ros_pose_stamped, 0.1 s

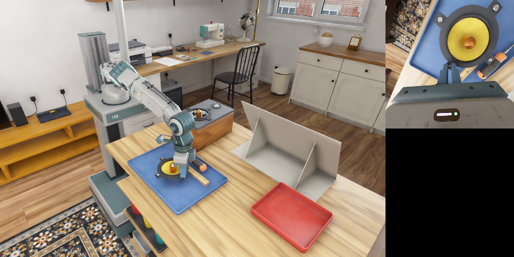R 758 -36 79, 0 0 -100, -65 76 0, 8. Base. Camera 1314 -454 718, -65 54 -53, 64 77 0
pose: {position: {x: 0.7585, y: -0.0363, z: 0.0788}, orientation: {x: -0.346, y: 0.938, z: -0.001, w: 0.000}}
gripper: {position: 0.0080}
base: {forward: 0.0000, left: 0.0000, turn_left: 0.000}

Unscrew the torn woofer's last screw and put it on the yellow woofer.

pose: {position: {x: 0.7590, y: -0.0359, z: 0.0749}, orientation: {x: -0.346, y: 0.938, z: -0.001, w: 0.000}}
gripper: {position: 0.0053}
